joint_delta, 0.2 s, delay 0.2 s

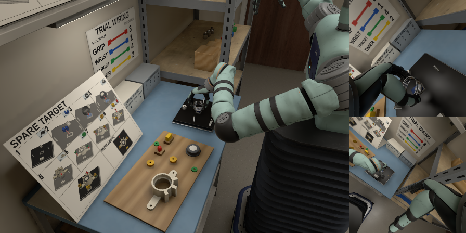R joints 120 83 -54 132 -104 134 -135, 267 -183 434, -34 7 -94, 92 -19 -34, 81, tips 13 -10 103, 18 89 104, 3 90 105. L joints 59 20 -63 99 55 -109 110, 476 -25 56, 0 0 -100, -100 5 0, 42, tips 13 -11 104, 20 -65 105, 5 -65 105. Torso joints 255. Base. Camera 274 894 712, 26 -75 -61, -95 -32 0

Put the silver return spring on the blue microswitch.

Rt500500500i500500500m500500500 L497493495493491505501485t501486498i499506499m501508498 B500500500
